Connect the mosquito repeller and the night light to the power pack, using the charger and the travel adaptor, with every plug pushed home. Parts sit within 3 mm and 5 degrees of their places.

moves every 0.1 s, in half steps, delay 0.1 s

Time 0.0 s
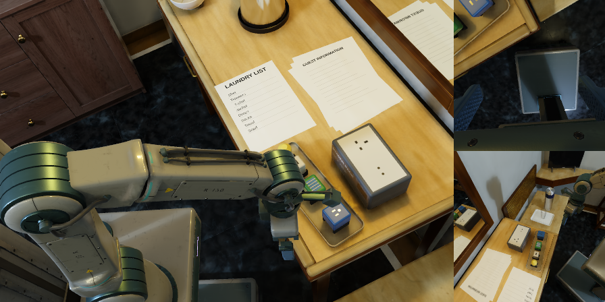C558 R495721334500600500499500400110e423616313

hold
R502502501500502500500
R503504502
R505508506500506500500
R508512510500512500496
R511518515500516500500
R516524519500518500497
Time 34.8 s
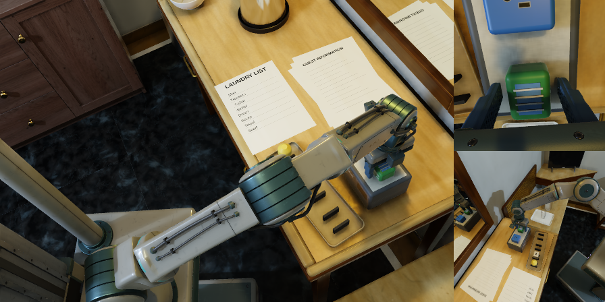C558 R555761385500600500592500540062e493669331

R500468500
R500464500
R501466503
R499470502
R499480502
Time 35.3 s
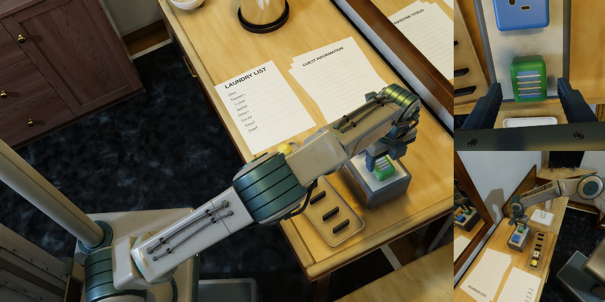C558 R555752385500600500592500540062e491665331

R498486499
hold
hold
R500500500
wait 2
R494500501
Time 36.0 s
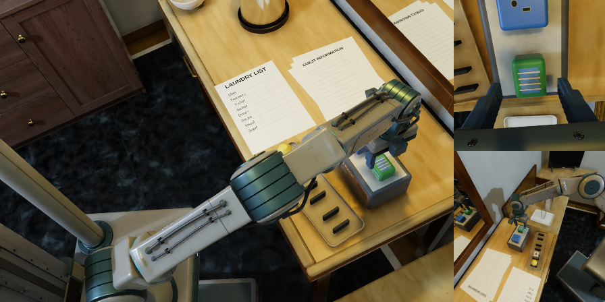C558 R554749385500600500592500540062e490664331

R489500502
R478500504500498500500
R469500506
R457500509500496500500e487476491
R448498513500496500497
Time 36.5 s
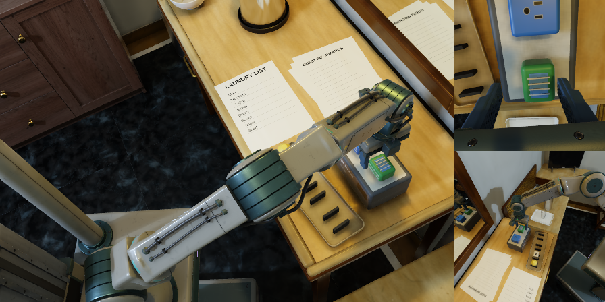C558 R550750386500600500591500541062e488661330

R442496514500496500500
R437494515500496500500
R433498517500496500500
R431502518500494500500
R428502521499494502500
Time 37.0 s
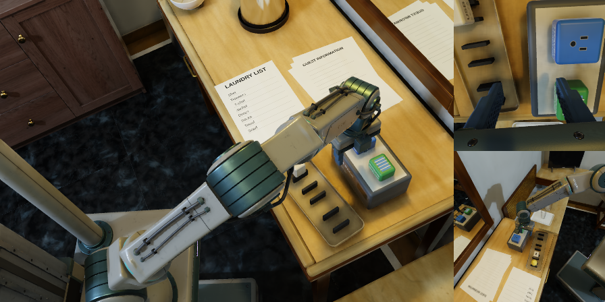C558 R534749390500600500590500544059e482652329

R425500521499494502500
R427502518502496501500
R429508514502496501500
R436518512500496500500
R444526510500496500500
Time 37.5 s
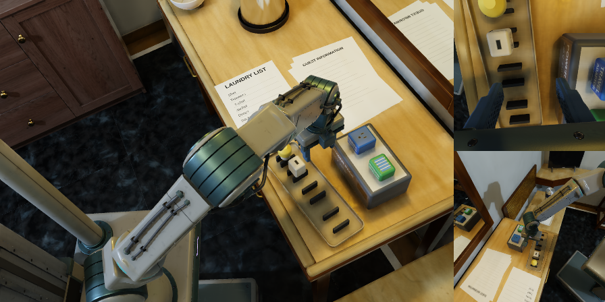C558 R515750395500600501587500548059e475645331

R455534508499496502500
R464540507
R474546506
R485548504
R493550500
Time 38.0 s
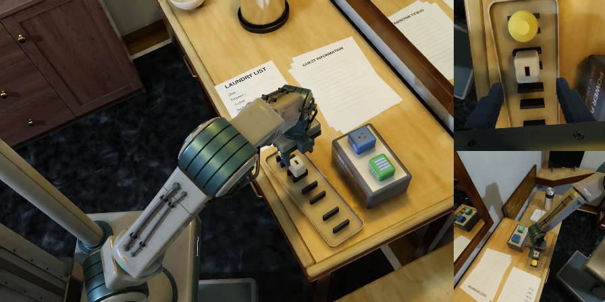C558 R504760397500600500586500551059e474645336

R496550499
R499544502
R502540501
R502534501
R500530500
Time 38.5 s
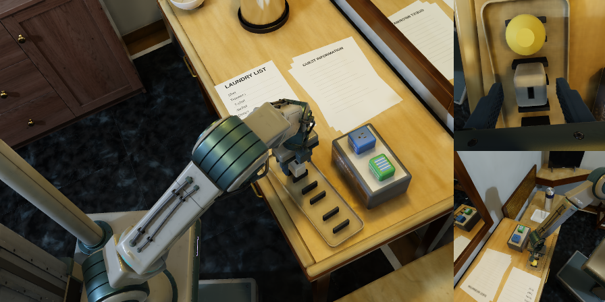C558 R503772397499600500586501551059e478651340

R500522500
R500514500
R500506500
hold
hold
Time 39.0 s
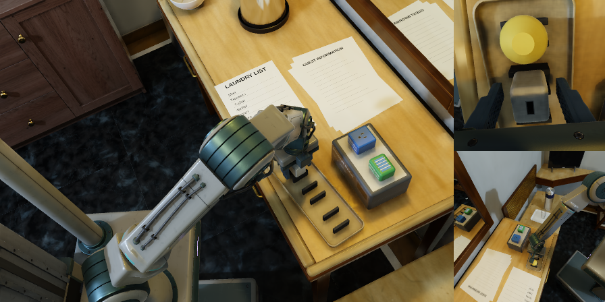C558 R503777398499600500586501551059e479654342

R500498500500498500460
R500500500500498500460
R500500500501500498460
R500500500500500500467
R500500500500500500500
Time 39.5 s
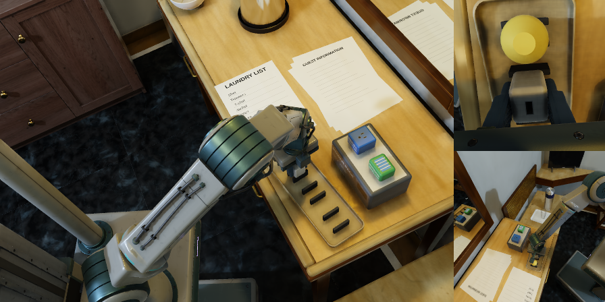C558 R503777397500600500586500551033e479654342

hold
hold
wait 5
R501496498
R501488498
R501474498
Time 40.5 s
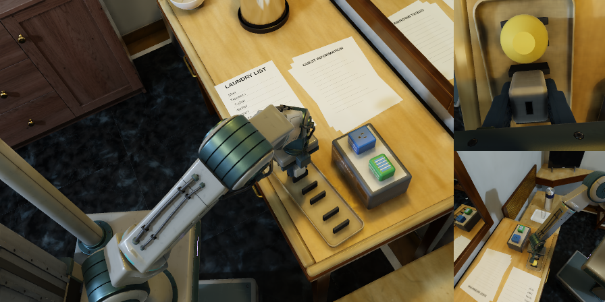C558 R503777397500600500586500551034e479654342

R501462498
R500450500
R500440500
R499434502500504500500
R503428502500508500500
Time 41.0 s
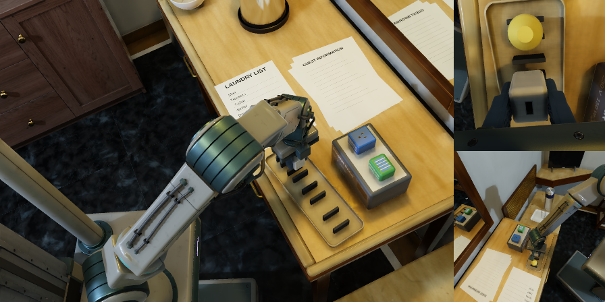C558 R503764397500600500586500551034e476648338

R506426502499514502500
R507426500499518502500
R509430501500522500500
R509436504500528500500
R514446505500532500500
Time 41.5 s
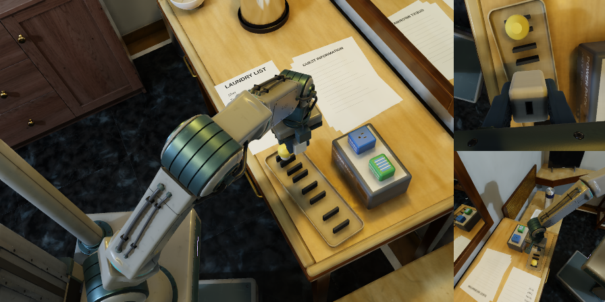C558 R505745398500600500593500537034e469640333

R517454504500536500500
R518468502500538500500
R517480504500538500500
R518490505500538500500
R519496504500538500500
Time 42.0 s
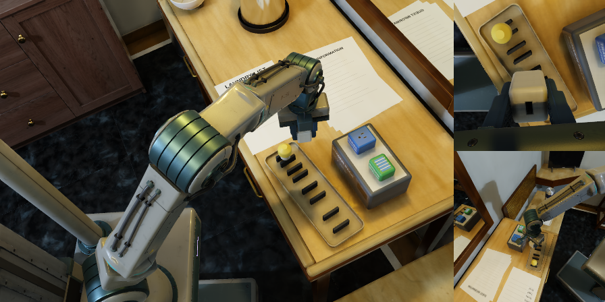C558 R509736399500600500600500503034e465637334

R518498502500538500500
R516500501500538500500
R516500501500538500500
R519500501500538500500
R519500504500538500500
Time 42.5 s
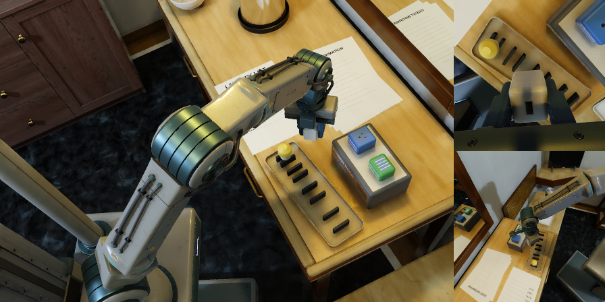C558 R514736399500600500595500468034e465638337

R518500505500538500500
R517498504500538500500
R517498504500538500500
R517498504501538498500
R517500504500538500500
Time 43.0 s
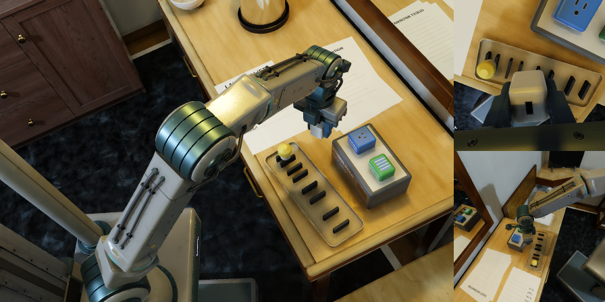C558 R519736401500600500578500437034e466640340

R516500501500536500500
R519500501500536500500
R518498502500538500500
R517498504500538500500
R517500504500538500500e508510506
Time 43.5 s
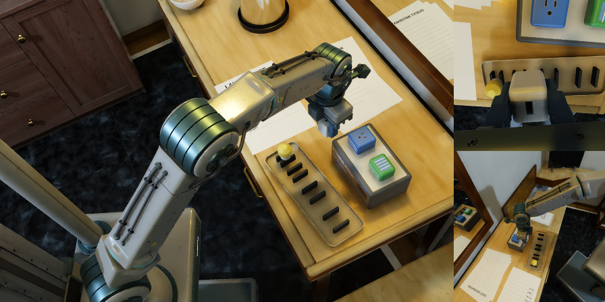C558 R523736401500600500552500414034e467642343

R519500501500538500500
R519500501500538500500
R517498504501538498500
R515500506501538498500
R517500504500538500500
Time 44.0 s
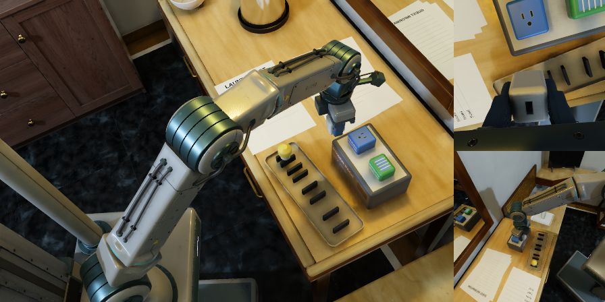C558 R528736402500600500519500402034e468644345

R518500502500538500500
R518498502500538500500
R518500502500538500500
R518500502500538500500
R518500502500538500500
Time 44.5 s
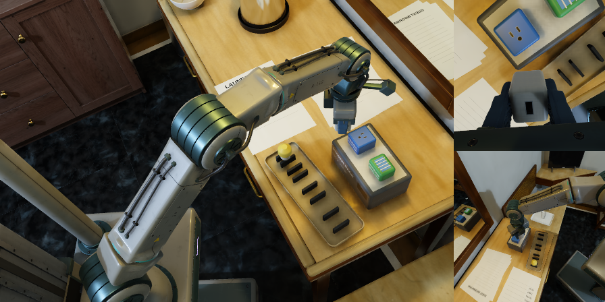C558 R533736403500600500483500401034e469647349

R517498504500538500500
R518500502500536500500
R518500502500536500500
R517498500500538500500
R516500501500538500500
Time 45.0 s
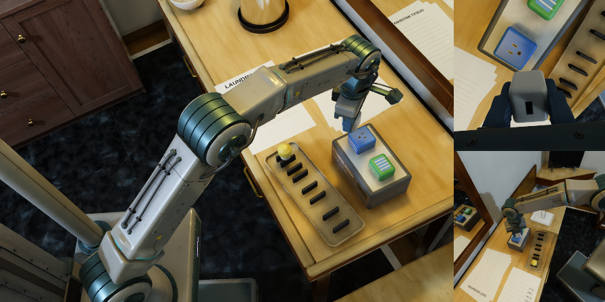C558 R537736404500600500450500413034e471651352

R516502501500538500500
R517500504501538498500
R518500502501538498500
R518500502500538500500
R516502501500534500500
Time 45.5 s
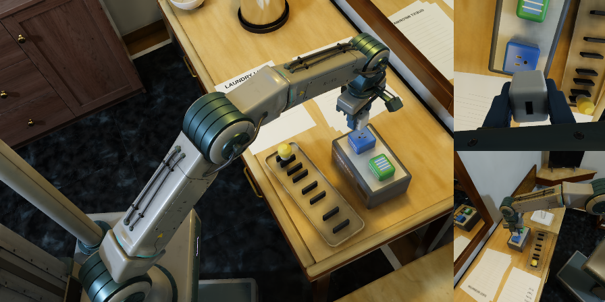C558 R542736404500600500423500436034e472654355

R512500504500530500500
R509498501500524500500
R509498501500520500500
R509498501500514500500
R506500499500510500500
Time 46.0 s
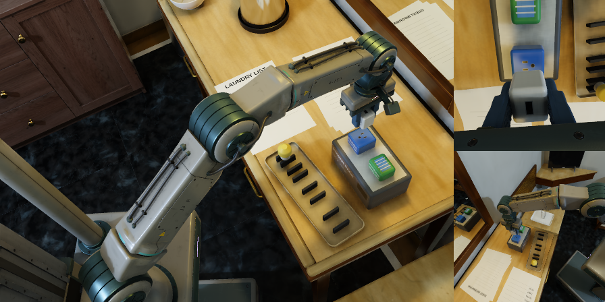C558 R545736405500600500410500456034e474658357

R503500499500506500500
hold
hold
hold
R500502500
R500504500
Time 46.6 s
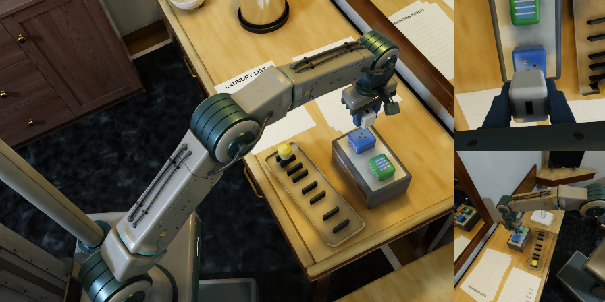C558 R545736405500600500409500459034e474659357

R500508500
R499512497
R499516497
R498518499
R498522499
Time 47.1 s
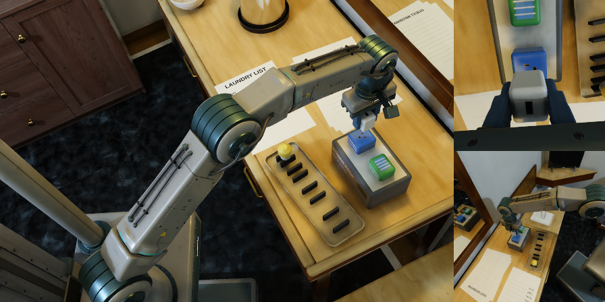C558 R545739405500600500409500459034e474659357

R498522499
R500520500
R500520500
R498518499
R498514499
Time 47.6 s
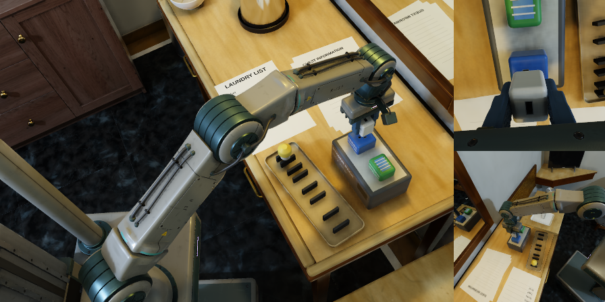C558 R545745405500600500409500459034e475661358

R500510500
R502506501
hold
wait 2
R498500499
R498502499500502500500
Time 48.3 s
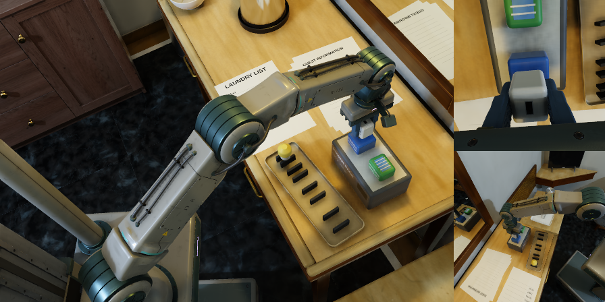C558 R545747405500600500409500459034e475662358

R500502500
hold
R502502501
hold
R499502502
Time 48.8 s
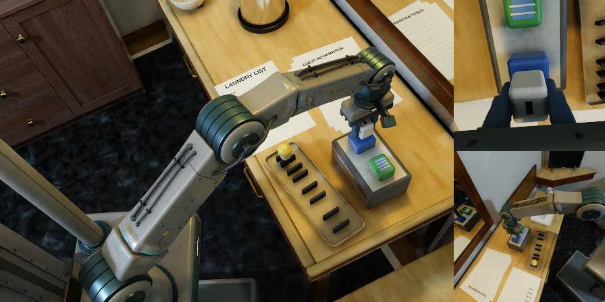C558 R545747405500600500408500460034e476662359

R499502502
R500504500
R500504500
R500504500
hold
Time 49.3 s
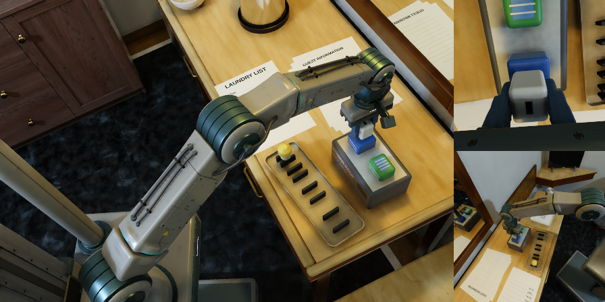C558 R545748405500600500408500460034e476663359

hold
R500502500
R501506498
R500508500
R500508500
R500508500
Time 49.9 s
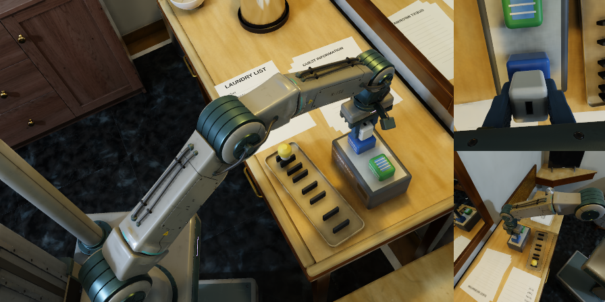C558 R545749405500600500408500460034e476663359

hold
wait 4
R498504499
R499506502
R499506502
R499510502
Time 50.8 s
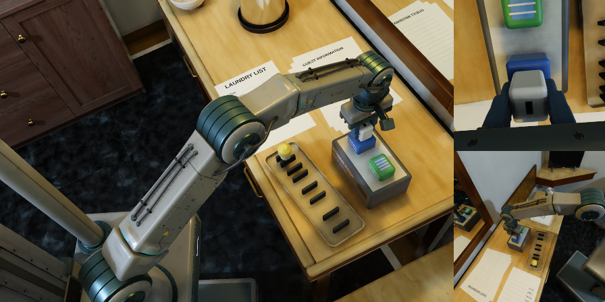C558 R545750405500600500408500460034e476663359

R497512501
R498514499
R498516499
R500520500
R500522500
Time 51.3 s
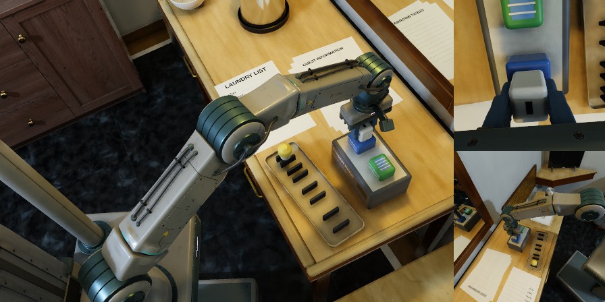C558 R545751405501600500408501460034e476663359

R500522500
R500520500
R500518500
hold
hold
R498516499
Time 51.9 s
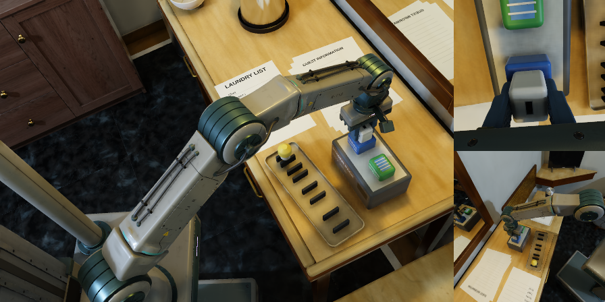C558 R545752405500600500408500460034e476664359

R498514499
R498510499
R498506499
R498502499
R500500500
R500498500
R498496499
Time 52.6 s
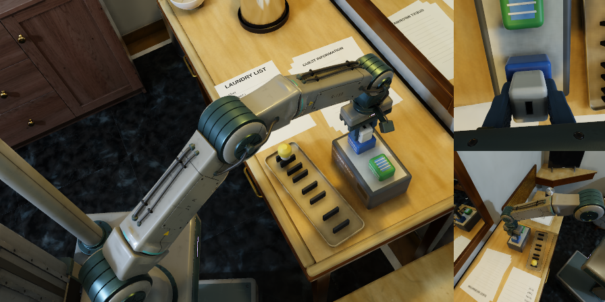C558 R545752405500600500408500460034e476664359

hold
hold
R497498501
R497500501500500500526
hold
hold
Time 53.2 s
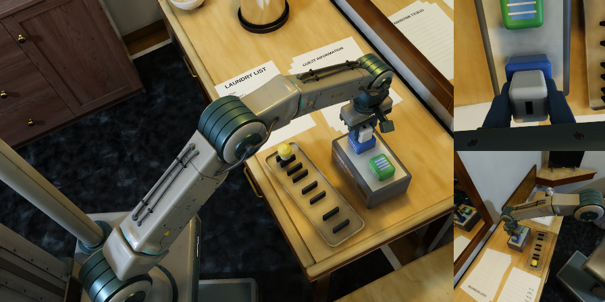C558 R545752405500600500408500460041e476664359

hold
hold
R502494501
R502488501
R501480498
R501472498
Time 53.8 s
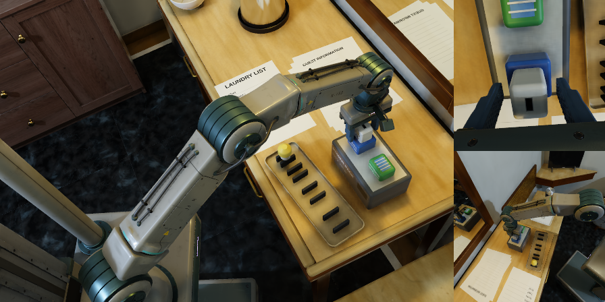C558 R545751406500600500408500460060e476663359

R501464498
R501460498
R501462498
R500468500
R499476502
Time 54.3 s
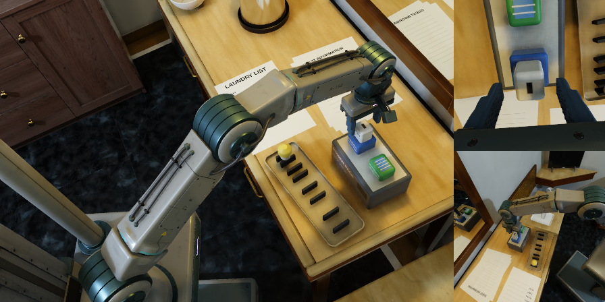C558 R545742405500600500408500460060e475660358

R499484502
hold
hold
hold
R494500498
R488500499
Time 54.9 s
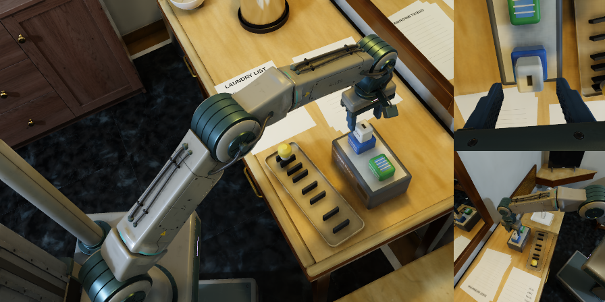C558 R545739406500600500408500460060e474659358

R477498501500498500500
R470500501
R459500503500496500500
R450500502
R443498505500496500500
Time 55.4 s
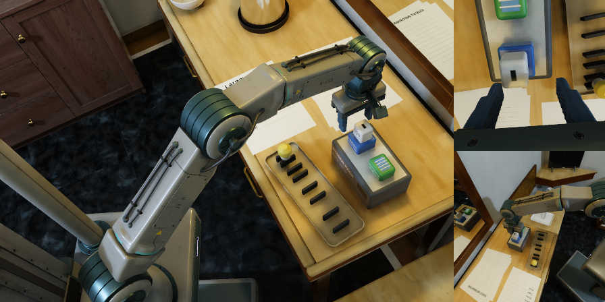C558 R539739406500600500409500459060e470654357

R438498506500496500500
R432498507500494500500
R429500504500494500500
R431504506500494500500
R432510507499496502500
